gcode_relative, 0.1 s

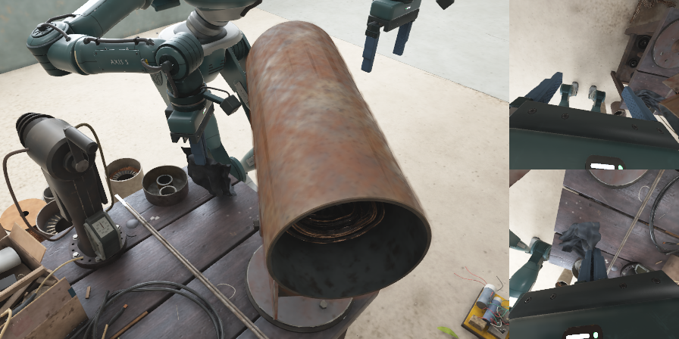R 421 -407 183, 7 6 -100, 58 -82 0, 2. L 547 -11 313, 0 0 -100, 0 -100 0, 110. Camera 920 -744 668, -54 53 -66, 69 73 2

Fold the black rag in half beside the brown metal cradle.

T1 G91 G1 X3.8 Y-4.8 Z-5.6 A-0.2 B0.3 C0.0 S0.2
